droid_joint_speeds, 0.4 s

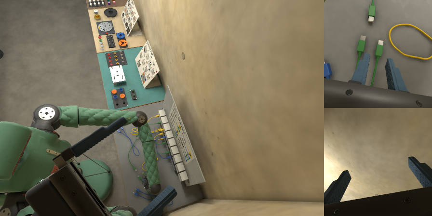R joints 113 1 0 83 42 -102 31, 635 -126 2211, 77 64 0, 59 -72 -36, 110. L joints 74 12 -111 84 87 -93 -158, 661 -27 912, -30 41 -86, 80 59 0, 31. Torso joints 930. Base. Camera 636 -172 2463, 9 45 -89, 100 -1 10

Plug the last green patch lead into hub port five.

[0.00, 0.00, 0.00, 0.00, 0.00, 0.00, 0.00, 0.00, -0.01, 0.00, -0.01, 0.00, 0.00, 0.01, 0.00, 0.72, 0.001, 0.000, 0.000, 0.000]
